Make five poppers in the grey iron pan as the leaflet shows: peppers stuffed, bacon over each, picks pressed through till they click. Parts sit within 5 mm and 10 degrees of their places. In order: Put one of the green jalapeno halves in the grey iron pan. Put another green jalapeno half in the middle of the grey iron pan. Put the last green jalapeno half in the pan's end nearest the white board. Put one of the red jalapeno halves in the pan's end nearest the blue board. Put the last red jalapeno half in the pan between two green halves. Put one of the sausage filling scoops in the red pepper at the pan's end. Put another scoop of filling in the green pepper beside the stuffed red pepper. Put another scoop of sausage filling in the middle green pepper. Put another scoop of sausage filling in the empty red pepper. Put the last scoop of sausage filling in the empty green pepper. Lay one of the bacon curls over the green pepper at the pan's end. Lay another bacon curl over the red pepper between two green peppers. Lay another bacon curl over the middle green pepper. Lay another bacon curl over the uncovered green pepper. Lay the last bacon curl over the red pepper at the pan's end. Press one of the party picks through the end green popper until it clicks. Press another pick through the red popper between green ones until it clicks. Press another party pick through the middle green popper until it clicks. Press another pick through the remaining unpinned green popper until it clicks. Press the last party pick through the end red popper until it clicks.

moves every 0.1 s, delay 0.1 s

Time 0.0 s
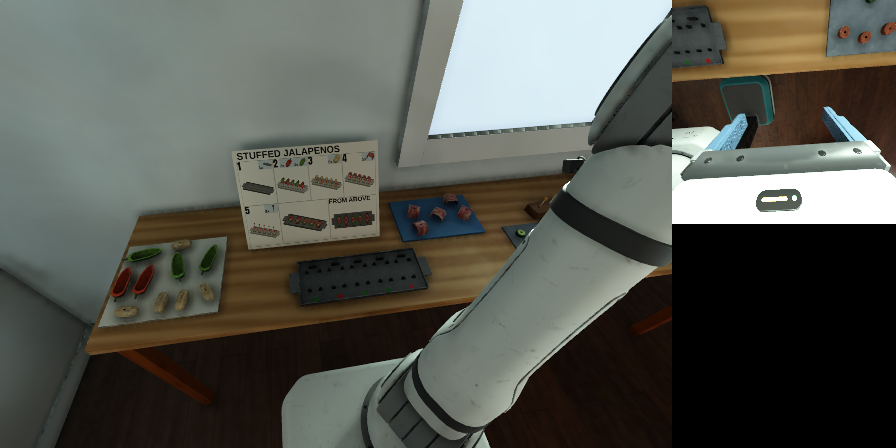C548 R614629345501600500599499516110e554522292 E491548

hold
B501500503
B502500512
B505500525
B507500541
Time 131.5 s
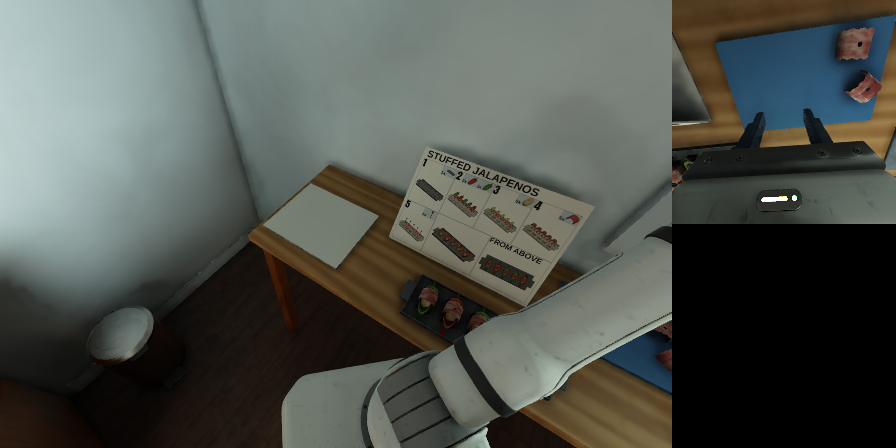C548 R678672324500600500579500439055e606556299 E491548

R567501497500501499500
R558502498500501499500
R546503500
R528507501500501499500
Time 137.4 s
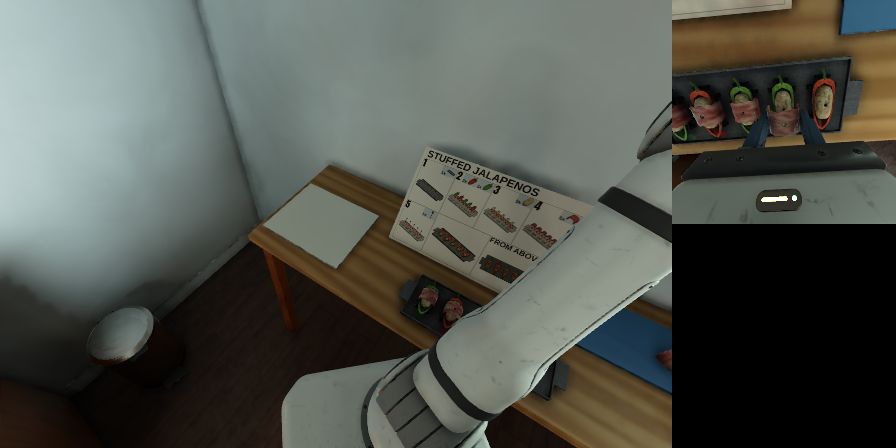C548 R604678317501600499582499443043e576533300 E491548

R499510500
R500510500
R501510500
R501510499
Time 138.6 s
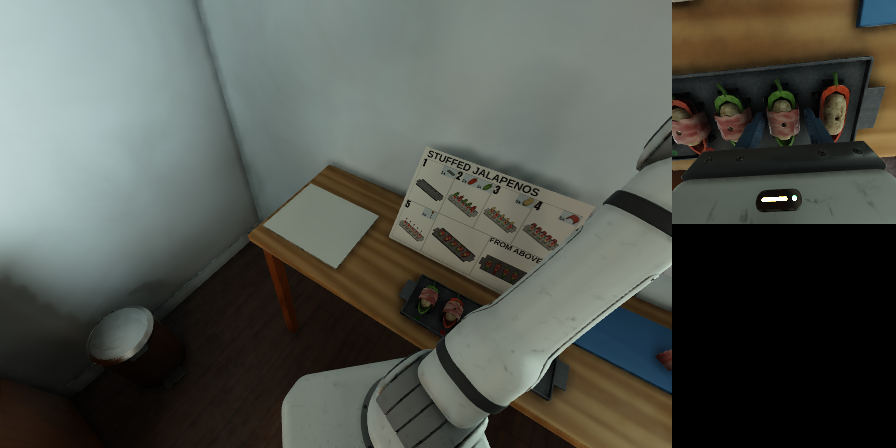C548 R604688317501600499582499443055e584539305 E491548

hold
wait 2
R500493500
R501484500
R504470500501499500500
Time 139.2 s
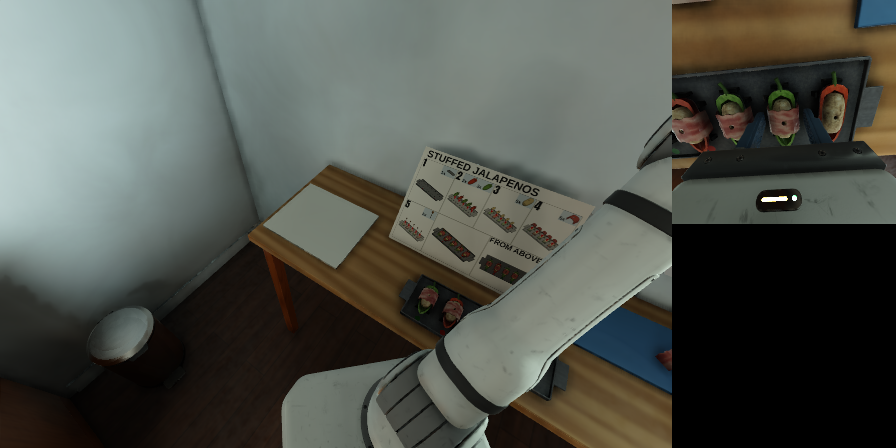C548 R604685317501600499582499443055e581537303 E491548

R511462499500497500500
R531468496500491500500
R551481493500486500500
R564493492500484501500
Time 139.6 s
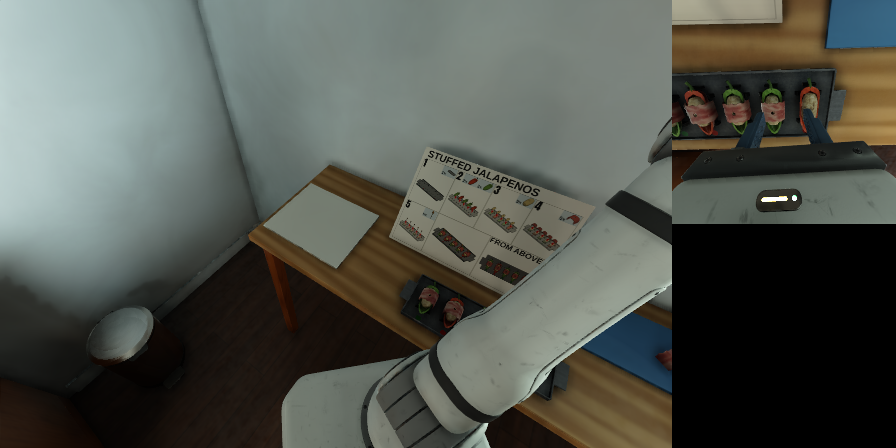C548 R620672315501600500590500456055e577532295 E491548

R566498492499483500500
R566500493499483500500
R566500494500483500500
R567501494500483499500
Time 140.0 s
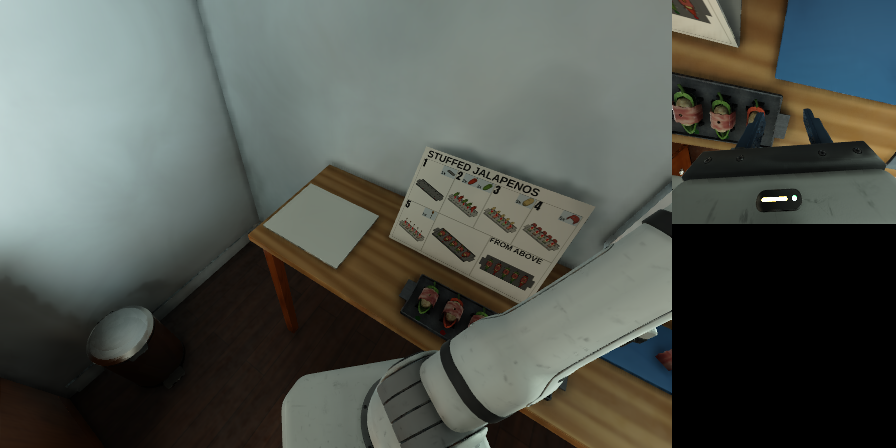C548 R644672313500600500597500476055e590540293 E491548

R566501493500482499500
R565501493500482499500
R564501493500483499500
R564501493500483499500
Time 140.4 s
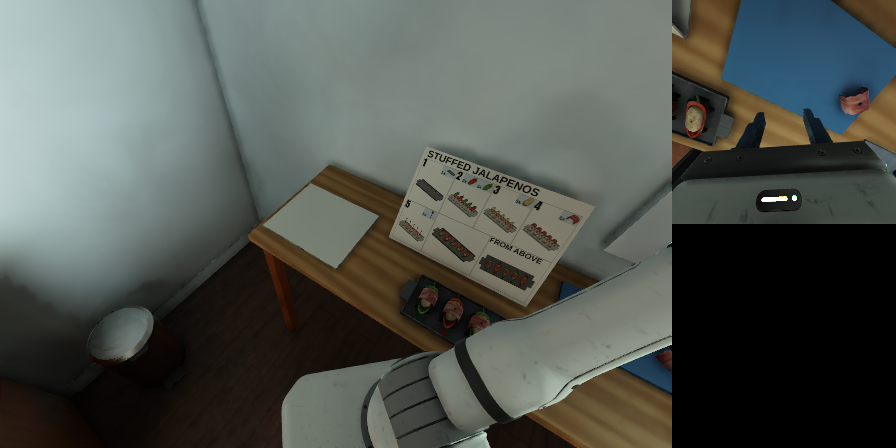C548 R671672310500600500600500502055e604552292 E491548

R563502493500484499500
R555503495500486499500
R543504496500489499500
R527506498500493499500
